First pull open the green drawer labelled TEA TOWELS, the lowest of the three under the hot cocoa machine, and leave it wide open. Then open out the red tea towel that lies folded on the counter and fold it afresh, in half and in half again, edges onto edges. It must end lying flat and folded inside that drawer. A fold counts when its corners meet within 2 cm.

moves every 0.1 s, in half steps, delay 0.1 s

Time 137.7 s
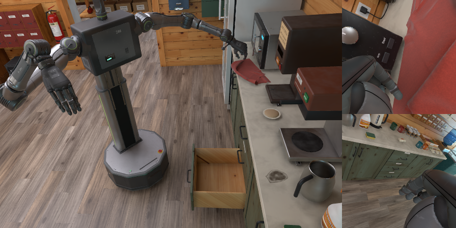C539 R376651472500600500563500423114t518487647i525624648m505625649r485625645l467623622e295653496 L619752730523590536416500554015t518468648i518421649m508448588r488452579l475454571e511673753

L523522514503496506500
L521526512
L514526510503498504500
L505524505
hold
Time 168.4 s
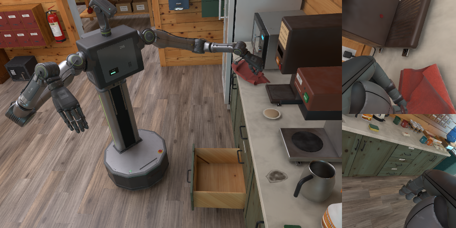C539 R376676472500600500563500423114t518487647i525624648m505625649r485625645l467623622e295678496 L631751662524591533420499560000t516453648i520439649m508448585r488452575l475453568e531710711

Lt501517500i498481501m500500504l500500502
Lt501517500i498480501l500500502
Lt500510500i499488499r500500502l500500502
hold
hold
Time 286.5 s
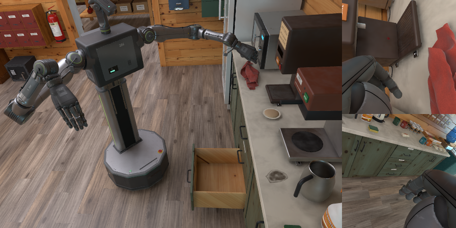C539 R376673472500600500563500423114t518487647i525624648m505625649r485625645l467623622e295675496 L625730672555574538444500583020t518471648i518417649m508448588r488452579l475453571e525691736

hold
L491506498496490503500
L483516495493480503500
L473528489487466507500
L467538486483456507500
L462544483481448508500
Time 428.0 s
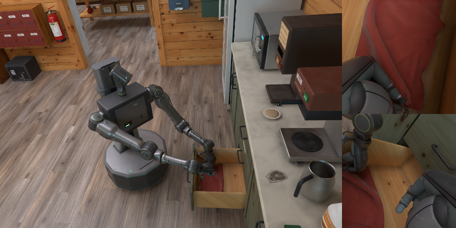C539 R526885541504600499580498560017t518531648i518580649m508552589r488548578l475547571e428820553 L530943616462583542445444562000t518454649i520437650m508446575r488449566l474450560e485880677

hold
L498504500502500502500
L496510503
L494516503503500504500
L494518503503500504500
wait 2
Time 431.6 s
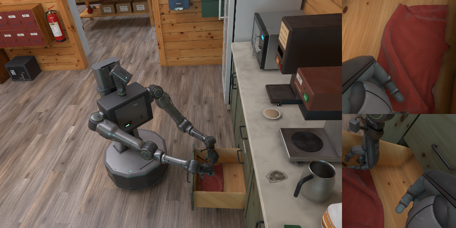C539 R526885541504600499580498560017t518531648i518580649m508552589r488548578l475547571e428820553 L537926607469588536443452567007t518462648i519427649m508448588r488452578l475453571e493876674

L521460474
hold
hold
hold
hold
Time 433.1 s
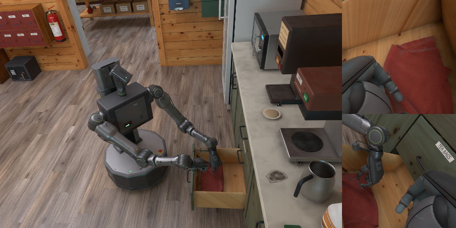C539 R512860533507600498580495559017t518531648i518580649m508552589r488548578l475547571e419834549 L542929591489597520471478593010t518464648i518425649m508448588r488452578l475453571e492876671

R432396452 L499540451470546492500
R431398448500502498500 L499538451470546492500
R429400448500502498500 L500538455472542491500
R429400446500502498500 L501536461476536492500
R429400446499502496500 L501538471483526495500
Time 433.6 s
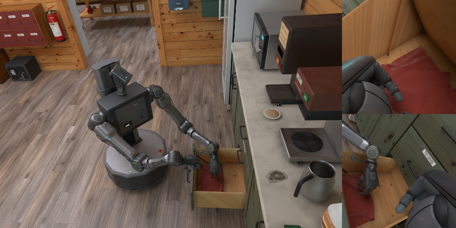C539 R498839522510599497581493558017t518531648i518580649m508552589r488548578l475547571e412832537 L542939580498600502502498600010t518464648i518425649m508448588r488452578l475453571e493875667

R431402446 L501540482489516496500
R440414452500502498500 L498540490
R450428463500502498500 L497540496498504498500
R465450474 L502536498
L510530498
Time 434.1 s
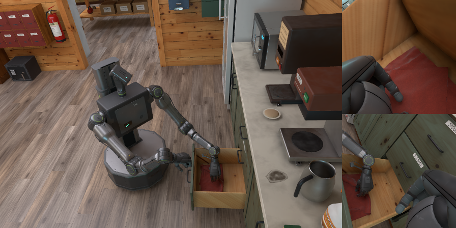C539 R487823514512599497582492557017t518531648i518580649m508552589r488548578l475547571e406826525 L542947577499600498510502600010t518464648i518425649m508448588r488452578l475453571e493874663

L522520498
L532510496
L538506499
L540504498
L543504500i500499501
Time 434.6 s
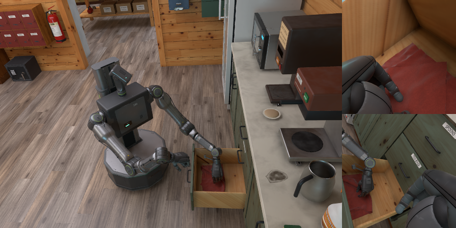C539 R486822513512599497582492556017t518531648i518580649m508552589r488548578l475547571e406825524 L548949576499600498510502599008t520463648i518425649m508448588r488452578l475453571e498870658

L543504500t497502501i500498501
L545504500
L545504500t497502501
L543504500t497503500i499498500
L541502500
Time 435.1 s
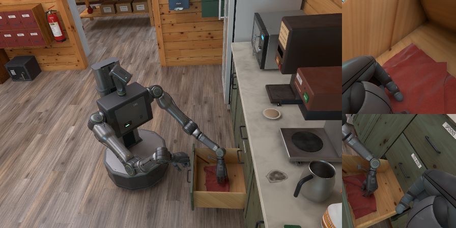C539 R486822513512599497582492557017t518531648i518580649m508552589r488548578l475547571e406825524 L556949575499600498510502599008t519463648i518425649m508448588r488452578l475453571e504863652

R498498500 L533490502t496503500
L521468502
L511448502
L502434502t501500500
L500444500t502499500i500501500
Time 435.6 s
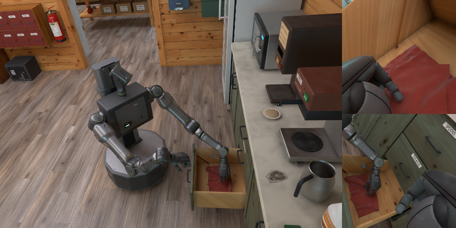C539 R486822513512599497582492557017t518531648i518580649m508552589r488548578l475547571e406825524 L561945575500600498510502600011t515465648i518424649m508448588r488452578l475453571e507860651

L498464500
hold
hold
hold
hold
hold
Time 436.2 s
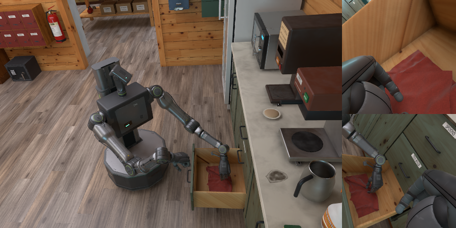C539 R486822513512599497582492556017t518531648i518580649m508552589r488548578l475547571e406825524 L561939575500600498510502600010t517465648i518425649m508448588r488452578l475453571e507862655

hold
R500500500
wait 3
L494496501i500499500
L476494501506500501500t501503500i500496500
L449494502513498502500t501507500i500492500
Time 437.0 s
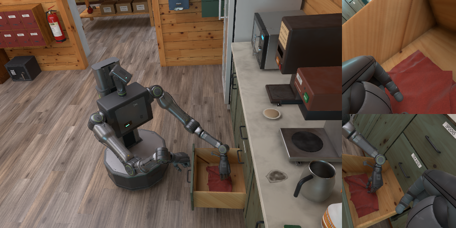C539 R486822513512599497582492557017t518531648i518580649m508552589r488548578l475547571e406825524 L560939575499600498510502600011t517465648i518424649m508448588r488452578l475453571e506863655

L421490503521498502500t501510500i500490500
L401490505527496503500t500511500i500489500
L395492506529496503500
L401498507527494503500
L418512508521496502500
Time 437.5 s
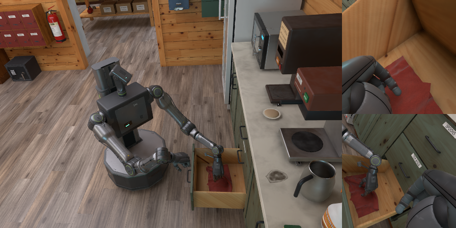C539 R486822513512599497582492557017t518531648i518580649m508552589r488548578l475547571e406825524 L543938577498599514508486599031t518478648i518410649m508448588r488452578l475453571e496871657

L436522504
L452532505
L464534503
L476526503
hold
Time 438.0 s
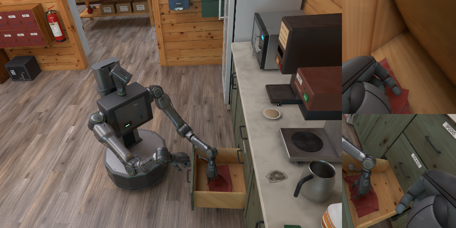C539 R487822513512599497582492557017t518531648i518580649m508552589r488548578l475547571e406825524 L533943578497598519507481598031t518478648i518410649m508448588r488452578l475453571e488876657

hold
L498500500
hold
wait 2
L496504503500500502500
L494510503501498504500
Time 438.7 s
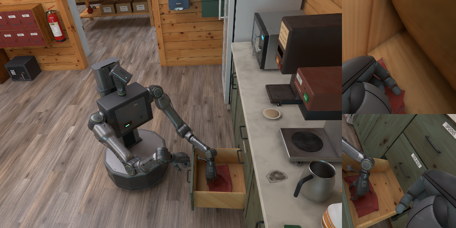C539 R486822513512599497582492557017t518531648i518580649m508552589r488548578l475547571e406825524 L533945578497598519507481598031t518478648i518410649m508448588r488452578l475453571e488876657

L494516503
L496516501
L496512501500500502500
L498506498
L497504493500496502500
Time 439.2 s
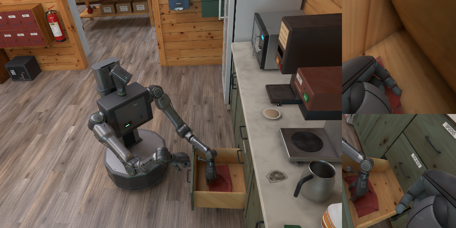C539 R486822513512599497582492557017t518531648i518580649m508552589r488548578l475547571e406825524 L532947578494598519507481598030t518478648i518411649m508448588r488452578l475453571e488876656

L495502483501492504500
L493502475503488506500i499498500
L492502469503488506500
L491500465503486506500i499496501
L493500465503488504500i499495501
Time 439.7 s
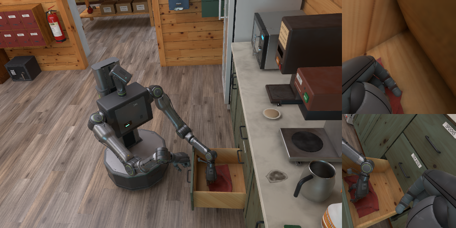C539 R486822513512599497582492557017t518531648i518580649m508552589r488548578l475547571e406825524 L531947573490598520501480598029t518478648i518414649m508448588r488452578l475453571e488874652

L493500473502490502500i499494501
hold
L497502494i500493501
hold
Li500493501
hold
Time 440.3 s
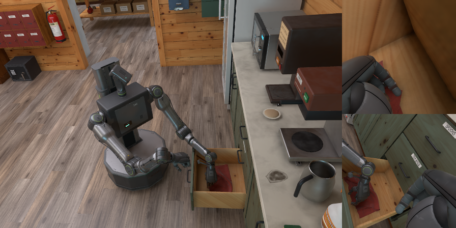C539 R486822513512599497582492557017t518531648i518580649m508552589r488548578l475547571e406825524 L530947570489597520497480598030t518478648i518412649m508448588r488452578l475453571e488874649

L498502498i499493500
L498504490502496502500
L498502478502492502500
L496502470503488504500
L496502466502486502500i499493501
L495502464504486501500i500494501
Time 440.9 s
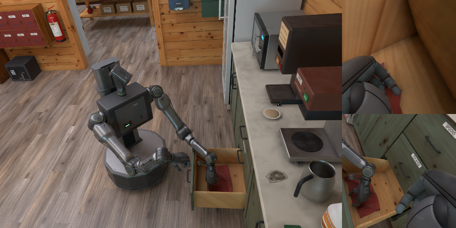C539 R486822513512599497582492557017t518531648i518580649m508552589r488548578l475547571e406825524 L530947567487597520493479598031t518478648i518410649m508448588r488452578l475453571e488873647

L495502464504486501500
L497502464504486501500
L498502466502486502500
L498504466502486502500
L498504466502486500500
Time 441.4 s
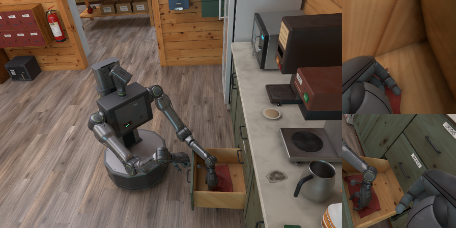C539 R486822513512599497582492557017t518531648i518580649m508552589r488548578l475547571e406825524 L530947559483597520483478596031t518478648i518410649m508448588r488452578l475453571e489869639

L498504466502488500500
L496504468502488500500
hold
L498502488502494500500i499494500
hold
